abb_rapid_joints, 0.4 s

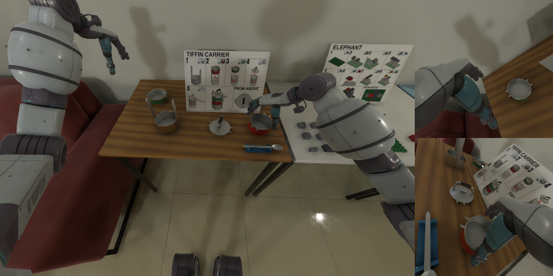R joints 63 47 -27 108 68 -75 -16, 712 -238 66, 0 0 -100, 64 77 0, 119, tips 21 -14 152, 30 130 154, 6 130 155. L joints 82 39 -13 85 40 -92 7, 873 453 243, 0 0 -100, -100 0 0, 119, tips 21 14 152, 30 -130 154, 6 -130 154. Torso joints 380. Base. Head 3 54. Camera 226 4 560, 59 3 -81, 5 -100 0
T_ROB_R: MoveAbsJ [63.0,46.8,-27.2,107.7,68.0,-75.2,-15.6], vmax, fine, tool0;
T_ROB_R: g_MoveTo 119.0;
T_ROB_R: Set_thumb [21.3,-13.6,151.9];
T_ROB_R: Set_index [29.9,129.6,153.6];
T_ROB_R: Set_middle [5.8,130.3,154.5];
T_ROB_L: MoveAbsJ [81.8,38.8,-12.8,85.5,40.3,-92.0,7.1], vmax, fine, tool0;
T_ROB_L: g_MoveTo 119.0;
T_ROB_L: Set_thumb [21.4,13.5,151.9];
T_ROB_L: Set_index [29.9,-129.6,153.6];
T_ROB_L: Set_middle [5.8,-130.1,154.5];
Set_torso [380.1];
Set_base [0.0,0.0,0.0];
Set_head [2.9,54.0];

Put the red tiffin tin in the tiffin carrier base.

T_ROB_R: MoveAbsJ [61.6,46.5,-27.6,107.1,67.1,-73.6,-16.5], vmax, fine, tool0;
T_ROB_R: Set_thumb [21.2,-13.5,151.9];
T_ROB_R: Set_index [30.0,129.5,153.6];
Set_base [0.1,0.0,0.0];
